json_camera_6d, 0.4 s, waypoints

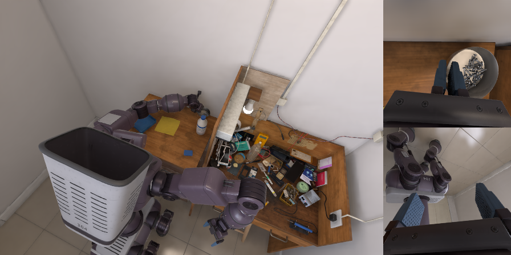R 107 597 1086, -49 71 51, 37 70 -61, 94. L 51 -134 1468, 26 27 93, 84 41 -35, 8. Camera 2006, 8 -60 -80
{"right": {"position": [0.107, 0.597, 1.086], "rotation": [0.787, 0.109, 0.608, 0.373, 0.700, -0.608], "gripper": 0.094}, "left": {"position": [0.051, -0.134, 1.468], "rotation": [0.471, -0.874, 0.119, 0.842, 0.406, -0.354], "gripper": 0.008}}

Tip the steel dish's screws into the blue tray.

{"right": {"position": [0.107, 0.597, 1.086], "rotation": [0.787, 0.109, 0.607, 0.373, 0.701, -0.609], "gripper": 0.094}, "left": {"position": [0.046, -0.135, 1.466], "rotation": [0.457, -0.881, 0.122, 0.852, 0.395, -0.345], "gripper": 0.000}}
